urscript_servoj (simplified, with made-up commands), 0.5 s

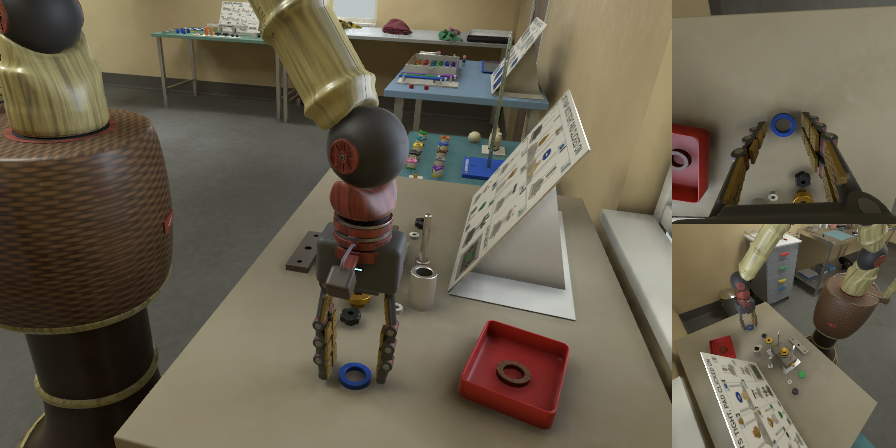R joints 40 39 30 71 0 39 -113, 545 -423 829, 0 0 -100, -96 28 0, 56. Torso joints 256. Base. Camera 495 -913 1263, 4 89 -44, 100 -3 3
servoj([0.6909, 0.6803, 0.5295, 1.2378, 0.0058, 0.6893, -1.9798])
rq_move(148)
set_torso([0.256])
set_base([0.000, 0.000, 0.0000])

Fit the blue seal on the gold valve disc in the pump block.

servoj([0.6904, 0.6908, 0.5331, 1.2340, 0.0061, 0.6800, -1.9795])
set_base([0.000, 0.000, 0.0001])
